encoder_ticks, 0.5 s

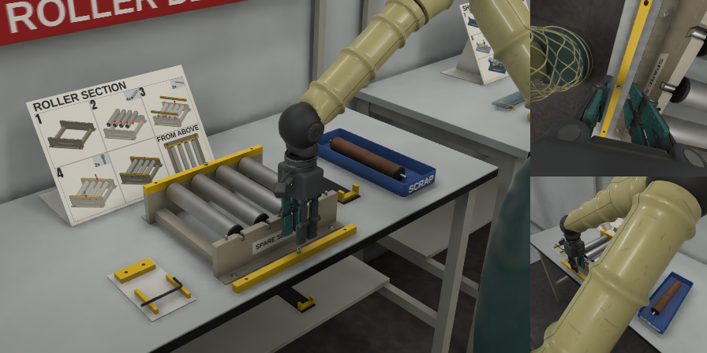R joints 136 15 53 117 -53 -57 -3, 568 65 80, 0 0 -100, 98 -20 0, 30. Torso joints 506. Camera -59 959 783, 55 -69 -47, -78 -62 -1
3599,2217,2656,3380,1448,1402,2018,30,506

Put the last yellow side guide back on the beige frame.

3579,2200,2629,3389,1418,1443,2034,30,506
